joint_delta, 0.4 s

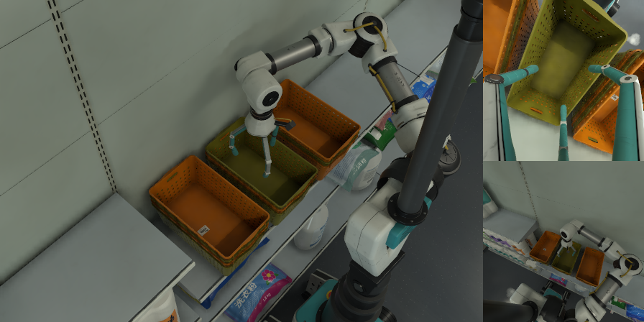R joints 114 24 -94 101 -73 90 163, 448 22 193, 0 -1 -100, -6 100 -1, 118, tips 0 -66 199, 56 33 199, -56 33 199. Torso joints 277. Base. Camera -127 693 1443, 39 -41 -82, -70 -72 2

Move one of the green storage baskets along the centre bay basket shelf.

R447499466524439447518503t500499500i501501500m499501500 B500500500
